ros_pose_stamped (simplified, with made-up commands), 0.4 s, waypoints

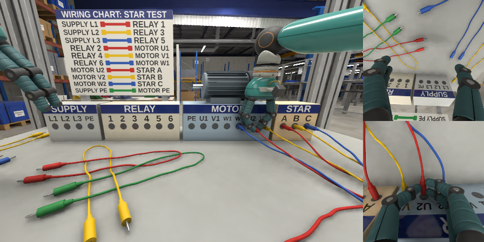R 593 -234 63, 6 -1 -100, -1 100 -1, 7, tips 0 -13 145, 12 11 146, -12 11 146. L 428 309 159, 20 0 -98, -1 100 -1, 126, tips 0 75 145, 12 -74 147, -12 -74 147. Base. Head 0 15. Camera 199 0 184, 97 0 -26, 0 -100 0
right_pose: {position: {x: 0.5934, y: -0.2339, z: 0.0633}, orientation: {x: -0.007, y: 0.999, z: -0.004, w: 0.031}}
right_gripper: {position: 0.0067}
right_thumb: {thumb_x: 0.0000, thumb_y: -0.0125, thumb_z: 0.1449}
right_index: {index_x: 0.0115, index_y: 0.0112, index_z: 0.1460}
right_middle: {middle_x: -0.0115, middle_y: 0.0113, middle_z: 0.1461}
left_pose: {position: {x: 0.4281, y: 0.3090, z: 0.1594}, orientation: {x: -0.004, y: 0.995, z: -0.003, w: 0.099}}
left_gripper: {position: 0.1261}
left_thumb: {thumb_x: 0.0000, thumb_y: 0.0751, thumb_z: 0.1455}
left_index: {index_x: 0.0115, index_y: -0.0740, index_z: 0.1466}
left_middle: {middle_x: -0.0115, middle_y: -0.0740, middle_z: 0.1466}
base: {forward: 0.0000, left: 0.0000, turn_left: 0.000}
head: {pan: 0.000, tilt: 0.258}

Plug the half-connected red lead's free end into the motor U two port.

right_pose: {position: {x: 0.5979, y: -0.2340, z: 0.0633}, orientation: {x: -0.007, y: 0.999, z: -0.004, w: 0.033}}
right_gripper: {position: 0.0000}
right_thumb: {thumb_x: 0.0000, thumb_y: -0.0005, thumb_z: 0.1394}
right_index: {index_x: 0.0115, index_y: 0.0010, index_z: 0.1420}
right_middle: {middle_x: -0.0115, middle_y: 0.0008, middle_z: 0.1419}
left_pose: {position: {x: 0.4285, y: 0.3090, z: 0.1593}, orientation: {x: -0.004, y: 0.995, z: -0.003, w: 0.099}}
